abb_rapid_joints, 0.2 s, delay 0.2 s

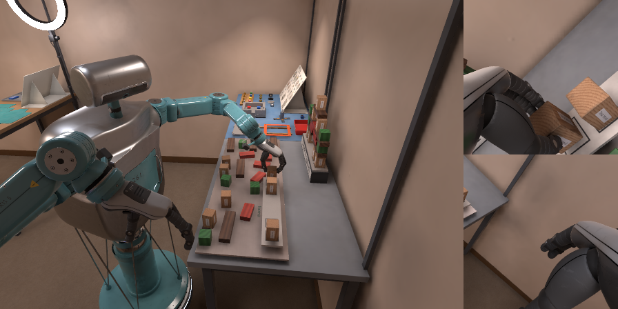R joints 129 80 -79 113 95 -89 23, 453 -371 332, 0 0 -100, 98 20 0, 96, tips 15 -12 123, 21 106 124, 4 106 125. L joints 93 53 -85 106 51 -74 67, 590 260 102, 0 0 -100, -99 -15 0, 35, tips 15 -23 124, 21 -72 125, 4 -73 125. Torso joints 228. Base. Camera 699 -674 729, -25 82 -51, 96 28 -3
T_ROB_R: MoveAbsJ [128.7,79.8,-78.6,112.6,95.0,-88.9,23.4], vmax, fine, tool0;
T_ROB_R: g_MoveTo 96.0;
T_ROB_R: Set_thumb [15.0,-11.9,123.1];
T_ROB_R: Set_index [21.2,105.6,124.3];
T_ROB_R: Set_middle [4.1,106.2,125.3];
T_ROB_L: MoveAbsJ [93.1,52.9,-84.7,106.1,51.2,-73.6,66.6], vmax, fine, tool0;
T_ROB_L: g_MoveTo 35.1;
T_ROB_L: Set_thumb [15.4,-22.5,124.0];
T_ROB_L: Set_index [20.6,-72.4,124.9];
T_ROB_L: Set_middle [4.1,-72.9,125.2];
Set_torso [228.2];
Set_base [0.0,0.0,0.0];

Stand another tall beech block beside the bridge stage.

T_ROB_R: MoveAbsJ [128.6,79.9,-78.7,112.7,94.9,-88.8,23.4], vmax, fine, tool0;
T_ROB_L: MoveAbsJ [92.2,52.7,-87.1,105.6,49.4,-71.2,68.2], vmax, fine, tool0;
T_ROB_L: g_MoveTo 20.1;
T_ROB_L: Set_thumb [16.2,-35.6,121.0];
T_ROB_L: Set_index [20.3,-62.8,123.1];
T_ROB_L: Set_middle [4.3,-67.6,124.0];
Set_base [0.0,0.1,0.0];
